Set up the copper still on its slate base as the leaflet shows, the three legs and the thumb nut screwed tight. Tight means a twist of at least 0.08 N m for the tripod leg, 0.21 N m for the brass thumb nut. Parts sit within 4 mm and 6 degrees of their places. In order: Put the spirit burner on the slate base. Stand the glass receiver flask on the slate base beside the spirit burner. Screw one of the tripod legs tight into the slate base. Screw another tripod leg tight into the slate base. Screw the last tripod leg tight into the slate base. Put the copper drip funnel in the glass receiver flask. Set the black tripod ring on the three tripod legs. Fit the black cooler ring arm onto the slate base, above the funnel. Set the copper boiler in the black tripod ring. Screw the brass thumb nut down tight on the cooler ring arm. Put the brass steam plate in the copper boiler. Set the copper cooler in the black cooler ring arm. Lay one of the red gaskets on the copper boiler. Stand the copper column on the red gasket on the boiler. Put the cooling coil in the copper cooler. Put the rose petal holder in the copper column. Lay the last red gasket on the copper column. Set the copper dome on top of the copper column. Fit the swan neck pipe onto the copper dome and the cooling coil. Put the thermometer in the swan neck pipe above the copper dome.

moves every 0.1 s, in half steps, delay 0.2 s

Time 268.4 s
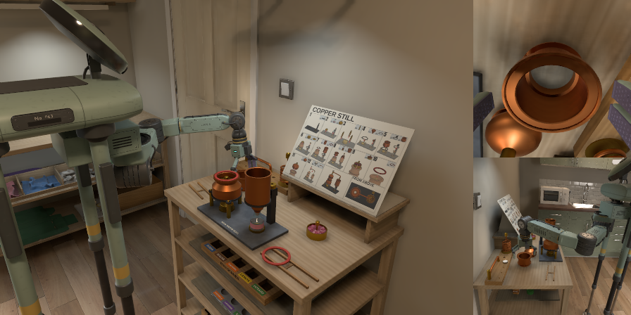C523 R511667594514598489560501580120e413615590

hold
R500500500500500500470
hold
hold
hold
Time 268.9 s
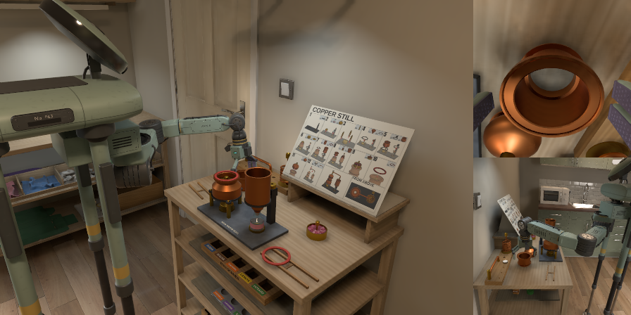C523 R511668594514598489560500580116e413615590

hold
hold
hold
hold
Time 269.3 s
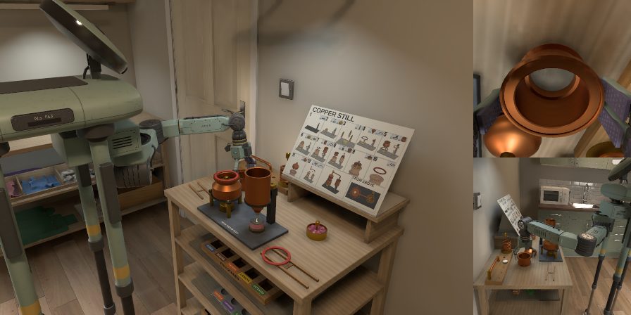C523 R511668594514598489560500580098e413615590

R500500500500500500491
hold
hold
hold
